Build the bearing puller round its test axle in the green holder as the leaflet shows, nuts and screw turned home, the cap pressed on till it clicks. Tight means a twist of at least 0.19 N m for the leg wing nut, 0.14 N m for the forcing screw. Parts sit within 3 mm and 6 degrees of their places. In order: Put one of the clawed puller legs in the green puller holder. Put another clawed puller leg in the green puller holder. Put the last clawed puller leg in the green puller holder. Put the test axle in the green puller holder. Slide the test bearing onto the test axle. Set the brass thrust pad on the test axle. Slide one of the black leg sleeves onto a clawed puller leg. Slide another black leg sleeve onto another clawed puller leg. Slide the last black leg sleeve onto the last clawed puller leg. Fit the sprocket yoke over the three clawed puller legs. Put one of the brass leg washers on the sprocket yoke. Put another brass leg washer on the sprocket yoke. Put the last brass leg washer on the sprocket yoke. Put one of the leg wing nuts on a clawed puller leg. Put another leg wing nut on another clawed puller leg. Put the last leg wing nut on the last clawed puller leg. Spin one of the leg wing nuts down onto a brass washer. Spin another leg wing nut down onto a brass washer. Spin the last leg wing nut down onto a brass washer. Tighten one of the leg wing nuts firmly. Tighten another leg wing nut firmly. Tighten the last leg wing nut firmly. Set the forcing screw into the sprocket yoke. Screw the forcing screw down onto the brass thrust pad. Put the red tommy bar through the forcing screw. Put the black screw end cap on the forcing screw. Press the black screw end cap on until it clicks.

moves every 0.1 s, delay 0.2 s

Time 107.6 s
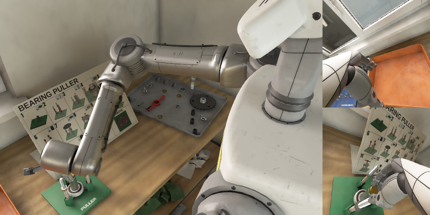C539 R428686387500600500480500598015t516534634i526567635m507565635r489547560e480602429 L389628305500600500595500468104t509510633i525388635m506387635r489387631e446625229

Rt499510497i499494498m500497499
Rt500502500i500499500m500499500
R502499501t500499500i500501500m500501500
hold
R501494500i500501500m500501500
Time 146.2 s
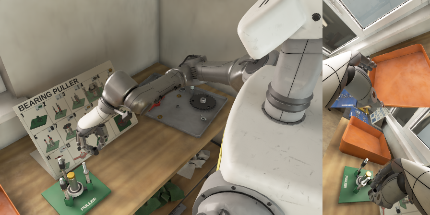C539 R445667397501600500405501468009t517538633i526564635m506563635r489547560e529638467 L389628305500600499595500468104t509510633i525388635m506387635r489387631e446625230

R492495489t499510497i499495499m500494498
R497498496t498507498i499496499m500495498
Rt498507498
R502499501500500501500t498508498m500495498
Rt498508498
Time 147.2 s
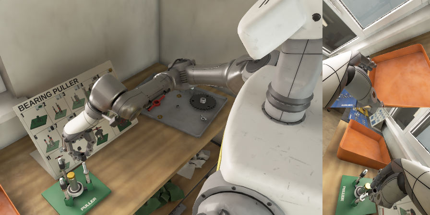C539 R440665391500600500405500468010t516537634i526563635m507563635r489547560e523638463 L389628305500600500595500468104t509510633i525388635m506387635r489387631e446625229

Rt498508497
R502499501t498508497
Rt498508498
Rt498508498
R501500500t498509498
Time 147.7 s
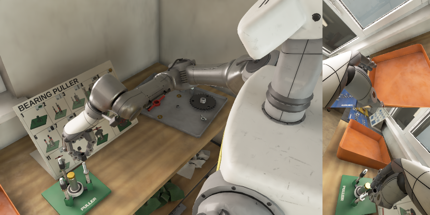C539 R440666391500600500405500468010t516537634i526563635m507563635r489547560e523638463 L389628305500600500595500468104t509510633i525388635m506387635r489387631e446625229

R500502500t498509497
R500503499t498509497
R501503499t498509497
R501503499t498508498
R501504499t498508498
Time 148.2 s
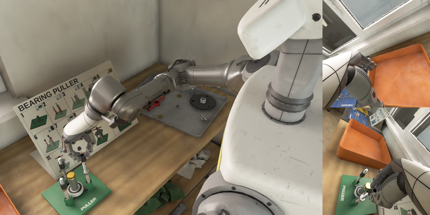C539 R440667391500600500405500468010t516537634i526563635m507563635r489547560e523639462 L389628305500600500595500468104t509510633i525388635m506387635r489387631e446625229

R501504500t498509498
R501504501t498509497
R501505501t498509497
R502505500t498509497
R502505500t498509497
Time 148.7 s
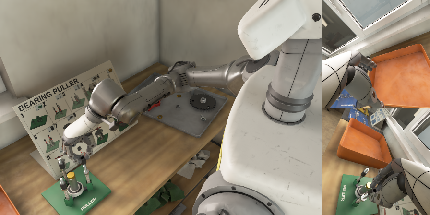C539 R439670391500600500405500468010t516537634i526563635m507563635r489547560e523641462 L389628305500600500595500468104t509510633i525388635m506387635r489387631e446625229

R502505501t498509498
R501504501t498508498
R501504500t498509497
R501504500t498509497
R502505501t498509497
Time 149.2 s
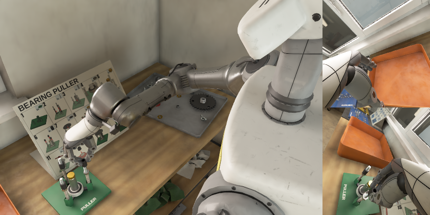C539 R440673391500600500405500468010t516537634i526563635m507563635r489547560e524642461 L389628305500600500595500468104t509510633i525388635m506387635r489387631e446625229

R502505501t498509497
R501505500t498509497
R501504500t498509497
R501504501t498509498
R502505501t498509498
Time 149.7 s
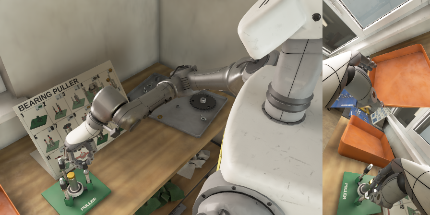C539 R440676391500600500405500468010t516537634i526563635m507563635r489547560e525644460 L389628305500600500595500468104t509510633i525388635m506387635r489387631e446625229

R502505500t498509498
R501504500t498509497m500496499
R501504500t497509497
R502505500t497509497
R502505500t497509497m500495498
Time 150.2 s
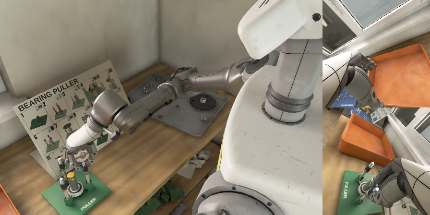C539 R440679391500600500405500468010t516537634i526563635m507563636r489547560e526645460 L389628305500600500595500468104t509510633i525388635m506387635r489387631e446625229

Rt497509497
R501500501t497509497
Rt497509497
Rt497509497
Rt498507497i499497499m500496498
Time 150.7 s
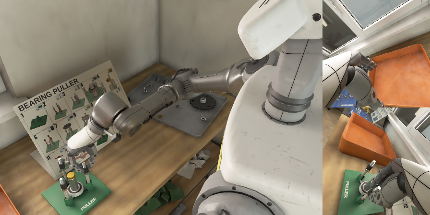C539 R440680391500600500405500468010t516537634i526563635m507563635r489547560e527646460 L389628305500600500595500468104t509510633i525388635m506387635r489387631e446625229

Rt499503499i500499499m500499499
R501499500t500500501i500501500m500501500
Rt500499500
R502497500i500501500m500501500
R502491501t500499499i500501500m500501500
R501483501t500498500i500503500m500503500
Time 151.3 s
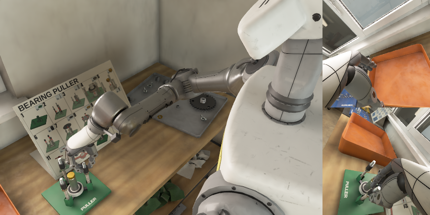C539 R440680391500600500405500468013t516535634i526565635m507564635r489547560e527646460 L389628305500600500595500468104t509510633i525388635m506387635r489387631e446625229

R501478500t499494500i500506500m500508500r500499503
R501477500t499493500i500508500m500508500r500499505
R501484500t499495500r500499506
Rr500499506
R502499501r500499505
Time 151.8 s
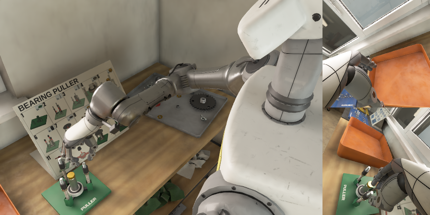C539 R440670391500600500405500468028t515528634i526573635m507573635r489546565e524641461 L389628305500600500595500468104t509510633i525388635m506387635r489387631e446625229

Rr500498504
hold
Rt499497501i499505501m499497498
Rt497486502i497517503m498484487
Rt496473501i497529501m499474467
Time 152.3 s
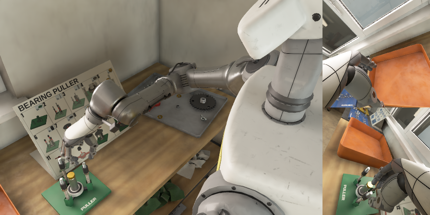C539 R440670391500600500405500468030t515527634i526575635m507573635r489543571e524641461 L389628305500600500595500468104t509510633i525388635m506387635r489387631e446625229

Rt495468498i494527499m500480459
Rt496476497i494521496m501492466
Ri494510497m501499478
hold
hold
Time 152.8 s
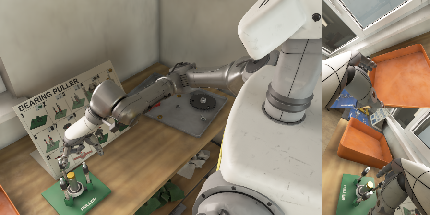C539 R440670391500600500405500468072t509491633i518611635m506548586r489543571e524641461 L389628305500600500595500468104t509510633i525388635m506387635r489387631e446625229

hold
Rm500500499
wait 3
R508499510500503500500t501505501i500493501
R515500521500507500500t501509501i500489501
R522501531500510500500t502511501i500487501
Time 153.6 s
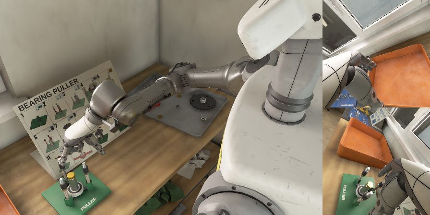C539 R441670392500600500405500470071t509491633i516610635m507547580r489543571e525641462 L389628305500600500595500468104t509510633i525388635m506387635r489387631e446625229

R528502539500512500500t502511500i500489499e537497519
R531502542500513500500t502510499i500490496
R532502544500513500500t502509495i500490492
R532503543501513500500t502509492i500490490
R532502543501514499500t502509490i500490492
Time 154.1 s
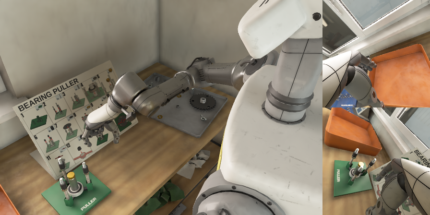C539 R455671413499600499400499492043t512509633i516589631m507547580r489543571e547640472 L389628305500600500595500468104t509510633i525388635m506387635r489387631e446625229

R532502543500514499500t502509492i500494496
R533502543500514500500t502510496i500496499
R534502542500514500500t501505500i500499500
R534502542501514499500t499498503i501496499m500500499e545479507
R534503541501513499500t499494502i500499500m500499500e543476505
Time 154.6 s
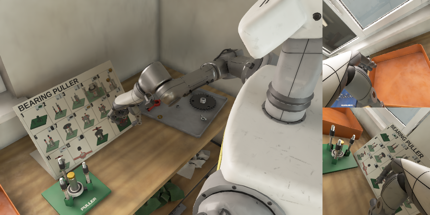C539 R473673437499600499402499518024t515523623i517579623m507547580r489543571e574634478 L389628305500600500595500468104t509510633i525388635m506387635r489387631e446625229

R534503541501513500500t500498498i500498500m500500501e543475502
R535502541501514500500t501503498m500500501
R535502540500514500500t501504498
R536503539500514499500t501504499
R536502539501513499500i500497499m500500499
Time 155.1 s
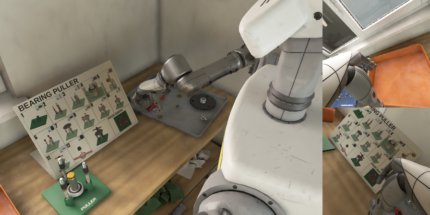C539 R491674460499600499410500543024t515521623i517577623m507547581r489543571e599619479 L389628305500600500595500468104t509510633i525388635m506387635r489387631e446625230

R537502538501513500500t500505499i501494499m500500497r500500498
R539502537501514500500t500502500i500501500m500500499r500500501
R540502536500514500500m500500501r500500501
R540502535500514499500
R541502534501514499500
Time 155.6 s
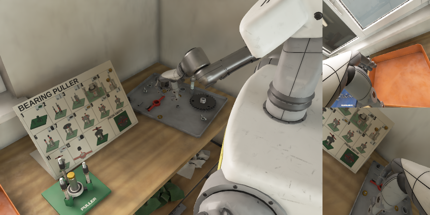C539 R512676481499600499424500565020t516525622i517576623m507547579r489543571e617600475 L389628305500600500595500468104t509510633i525388635m506387635r489387631e446625230

R542502533501514500500
R543503533501514500500
R543503533501514499500
R543503533501514499500e522502484
R542505532500514499500
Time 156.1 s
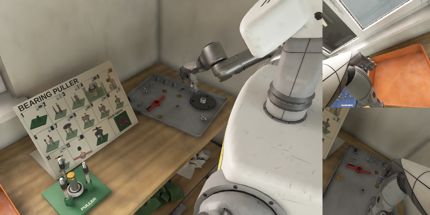C539 R534677500499600500443500582020t516525622i517577623m507547580r489543571e632596466 L389628305500600500595500468104t509510633i525388635m506387635r489387631e446625230

R538511529500513499500
R531516523501511499500
R519520513501508499500
R508520504501504500500
R502512500
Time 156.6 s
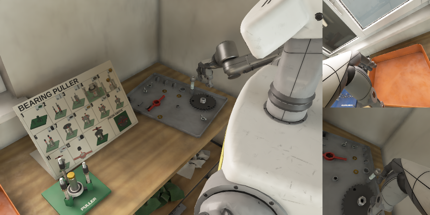C539 R552684514500600500462500592020t516525622i517577623m507547580r489543571e639601460 L389628305500600500595500468104t509510633i525388635m506387635r489387631e446625230

hold
hold
R500499498
R500500498
R500506499500501500500e496503503
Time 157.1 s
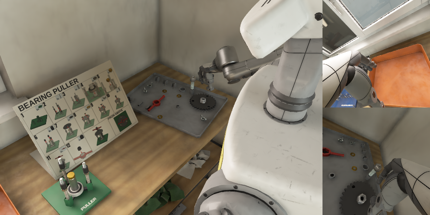C539 R552687514500600500463500593020t516525622i517577623m507547580r489543571e639604460 L389628305500600499595500468104t509510633i525388635m506387635r489387631e446625230

R500512499
R500518499
R501524498500500500500
R501526498
R501525499
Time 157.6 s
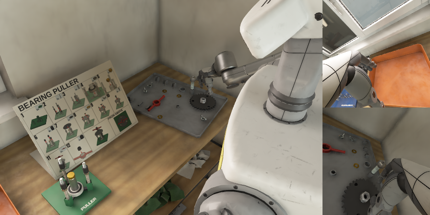C539 R552696514500600500463500593020t516525622i517577623m507547580r489543571e638611460 L389628305500600499595500468104t509510633i525388635m506387635r489387631e446625230

R500522499
R500517499e496514499
R501512499
R501508499
R501504499500500500500
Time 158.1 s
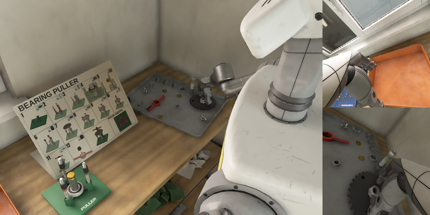C539 R552707514500600500463500593020t516525622i517577623m507547580r489543571e636621458 L389628305500600499595500468104t509510633i525388635m506387635r489387631e446625230

R501500499
Ri500500501
hold
Rt500501501i500499501
Rt501505500i501496500
Ri501495500
Rt501505500i500495500
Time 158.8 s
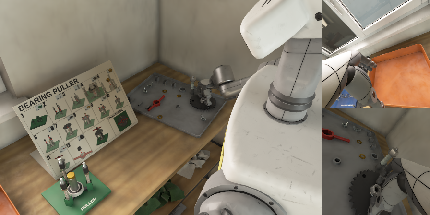C539 R552708514500600500463500593019t516526622i517576623m507547580r489543571e636622458 L389628305500600499595500468104t509510633i525388635m506387635r489387631e446625230

Rt501504500i500496500
Rt500504500i500495500
Rt501505500
Rt500499500i501495500
Rt500499500i501495500
Ri501495500
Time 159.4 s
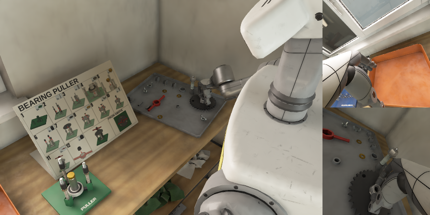C539 R552708514500600500463500593011t516531622i518570624m507547580r489543571e636622458 L389628305500600499595500468104t509510633i525388635m506387635r489387631e446625230

Rt500501500i500499500
Rt501509498i501492497m500500499r500500499
Rt502518494i503484492m500500496r500500497
R500499498t502523491i504478489
R500494499t502521492i504480490m500500497r500500497
R499486499t502519493i504481491m500500497r500500497
R493477494500497500500t502520492i504480490m500500497r500500497
R484471486500493500500t502521492i503479489m500500497r500500497
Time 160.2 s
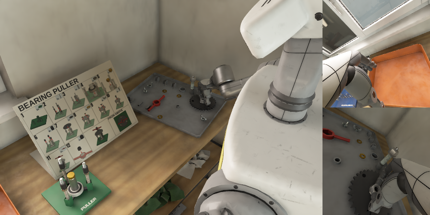C539 R552707514500600500463500593007t517534622i518568623m507547576r489543568e636620458 L389628306500600499595500468104t509510633i525388635m506387635r489387631e446625230

R473471478500490500500t502521492m500500497r500501497
R464477471500489500500t502521492m500500497r500501497e486489514
R459483468500488500500t502521492m500500497r500501497e481498515
R458487467500488500500t502521492m500501497e479502515
R458487466500488501500t502521492r500501498e476505515
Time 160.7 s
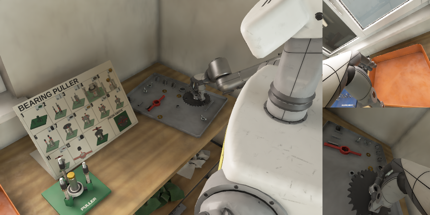C539 R538695504501600500449500586006t517535622i522568624m507547571r489544563e631613464 L389628305500600499595500468104t509510633i525388635m506387635r489387631e446625230

R459487466500488501500t503521492m500501498e476508514
R459487466499488500500t503521492r500502499e473511514
R458487467499488500500t503521492e470513514
R459487466499488501500e469516512
R460488465499488501500e468519510
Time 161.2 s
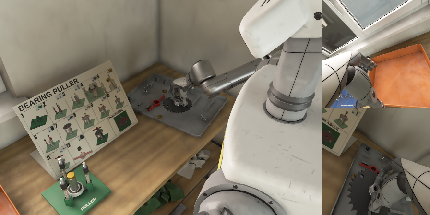C539 R515690485501600500431500572007t517535622i522568624m507548568r489546560e617619471 L389628306500600499595500468104t509510633i525388635m506387635r489387631e446625230

R461487465500488501500e465519509
R461487464500488501500
R462487463499488500500
R462487462499488500500
R463487462500488501500
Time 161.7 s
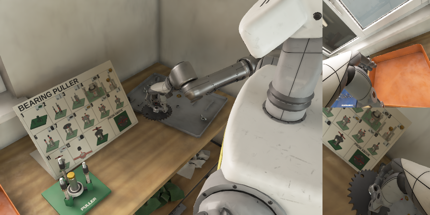C539 R493685467501600501417500555007t517535622i522568624m507548568r489547560e598631476 L389628305500600499595500468104t509510633i525388635m506387635r489387631e446625230

R464487461500488501500
R465487460499488501500
R466487460499488501500
R466488459499488500500e451509496
R467488459500488500500e450507494
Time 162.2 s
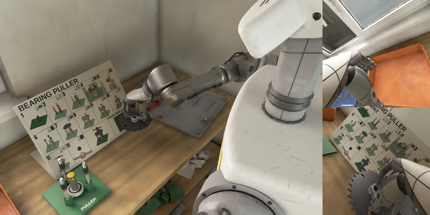C539 R472679445500600500406500534007t517535622i522568624m507548568r489547560e573641475 L389628305500600499595500468104t509510633i525388635m506387635r489387631e446625230

R468487458500488501500t505521491e451507491
R469487457499488501500e452506489
R469487457499488500500e452503488
R470487457499488500500t506521491e452501485
R470487458500489501500t506521491e454499483
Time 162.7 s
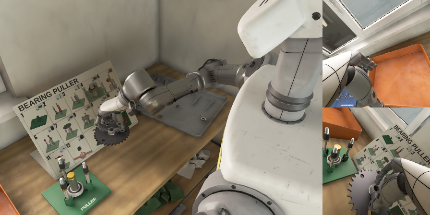C539 R454674422501600501401501512007t517535622i522568624m507548568r489547560e546644470 L389628305500600499595500468104t509510633i525388635m506387635r489387631e446625229

R470487457500489501500t506521491e455497482
R471488458499488501500t506521491
R472489460499488501500t506521491
R475491465499490501500t506521491
R480495471499492501500t507521491
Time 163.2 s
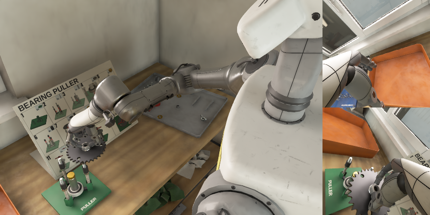C539 R437669399501600501401501490007t517535622i522568624m507548568r489547560e521642459 L389628305500600499595500468104t509510633i525388635m506387635r489387631e446625229

R487500480499495501500t507521491
R493503489500497501500t507521491
R498501496500498501500t507521491
Rt507521491
Rt507521491
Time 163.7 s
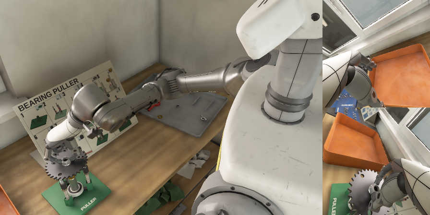C539 R428669386501600501402501478007t517535622i522568624m507548568r489547560e513642452 L389628305500600500595500468104t509510633i525388635m506387635r489387631e446625229

Rt508521491
R502498501t508521491
R502500501500502501500t508521491
R503502502500503502500t508521491
R503502502501503502500t508521491
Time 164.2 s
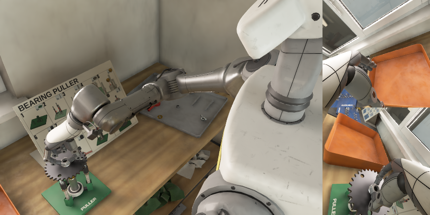C539 R428670387500600501402500479007t517535622i522568624m507548568r489547560e513643452 L389628305500600500595500468104t509510633i525388635m506387635r489387631e446625229

R503502502501503502500t508521491
R503502502501503503500t509521491
R503502502501503502500t509521491
R503503501501502501500t509521491
R502504501t509521491
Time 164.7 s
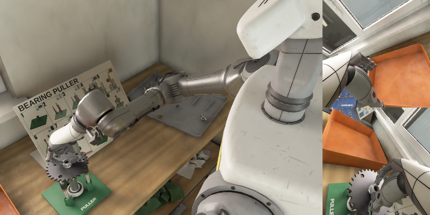C539 R428672388496600503401496485007t517535622i522568624m507548568r489547560e516646452 L389628305500600500595500468104t509510633i525388635m506387635r489387631e446625229

R502503500t509521491
R501502500t509521491
R501503500t510521491
R502503500t510521491
R502503501t510521491
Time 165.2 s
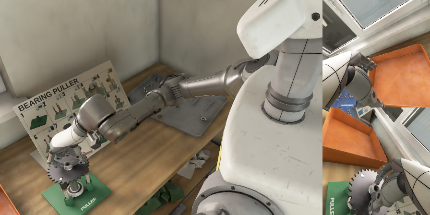C539 R428675388496600503401496485007t517535622i522568624m507548568r489547560e517648451 L389628305500600500595500468104t509510633i525388635m506387635r489387631e446625229

R502503501t510521491
R502503500t510521491
R502503500t510521491
R501497501t511521491
R501497501t511521491
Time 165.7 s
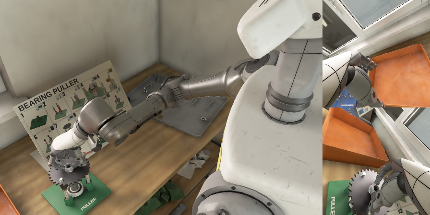C539 R428677388496600504401497485007t517535622i522568624m507548568r489547560e517648451 L389628305500600500595500468104t509510633i525388635m506387635r489387631e446625229

Rt511521491
Rt511521491
Rt511521491
R502498500t511521491
Rt511521491
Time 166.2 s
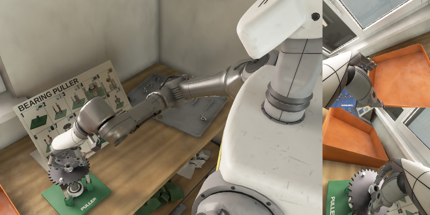C539 R428677388496600504401497485007t517535622i522568624m507548568r489547560e517648451 L389628305500600500595500468104t509510633i525388635m506387635r489387631e446625229

R502499500t511521491
R502500500t511521491
R502501500t511521491
R502503501500500501500t511521491
Rt511521491
R501498501500500500500t511521491
R501497501499500501500t511521491
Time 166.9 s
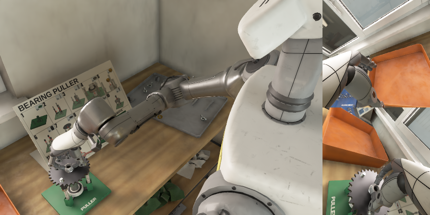C539 R428677388496600504401497485007t517535622i522568624m507548568r489547560e517648451 L389628305500600500595500468104t509510633i525388635m506387635r489387631e446625229

Rt511521491
Rt511521491
R502498500t511521491
Rt511521491
R501497500t511521491
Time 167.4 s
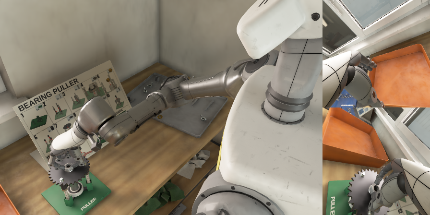C539 R428677388496600503401497485007t517535622i522568624m507548568r489547560e517649451 L389628305500600500595500468104t509510633i525388635m506387635r489387631e446625229

R501492500t511521491
R502485501t511521491
R502482501t511521491
R502484500t511521491
R501490500t511521491
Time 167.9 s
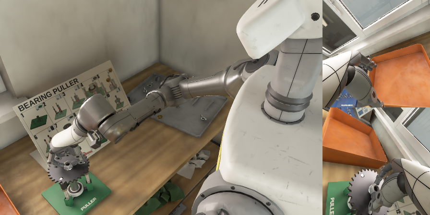C539 R428673388496600503401496485007t517535622i522568624m507548568r489547560e516647451 L389628305500600500595500468104t509510633i525388635m506387635r489387631e446625229

R501495500t511521491
Rt511521491
Rt511521491
Rt511521491
R502498500t511521491
R502500500501500501500t511521491
R502501500t511521491
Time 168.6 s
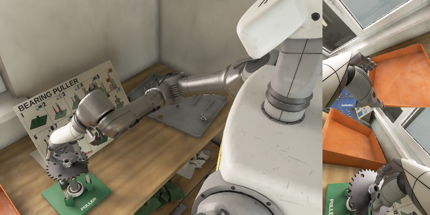C539 R428671388496600503401496485007t517535622i522568624m507548568r489547560e515646451 L389628305500600500595500468104t509510633i525388635m506387635r489387631e446625229

R501501500t511521491
R501501500t511521491
R502502501t511521491
R502503501t511521491
R502503500t511521491
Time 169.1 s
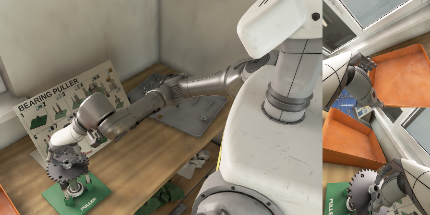C539 R428673388495600504401496485007t517535622i522568624m507548568r489547560e516647451 L389628305500600500595500468104t509510633i525388635m506387635r489387631e446625229

R502502499t511521491
R501502500t511521491
R501503501t511521491
R502503501t511521491
R502503500t511521491
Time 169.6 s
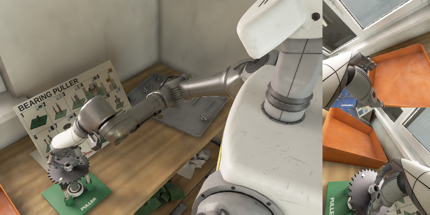C539 R428676388495600504401496485007t517535622i522568624m507548568r489547560e517649451 L389628305500600500595500468104t509510633i525388635m506387635r489387631e446625229

R502503500t511521491
R502497501t511521491
Rt511521491
Rt511521491
Rt511521491
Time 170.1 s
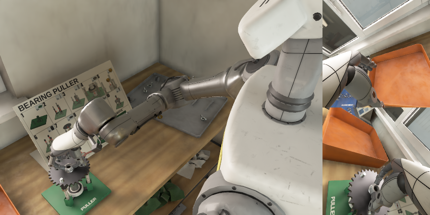C539 R428677388495600504401496485007t517535622i522568624m507548568r489547560e517649450 L389628305500600500595500468104t509510633i525388635m506387635r489387631e446625229

Rt511521491
Rt511521491
R501498500t511521491
R501499500t511521491
R501500500501500500500t511521491
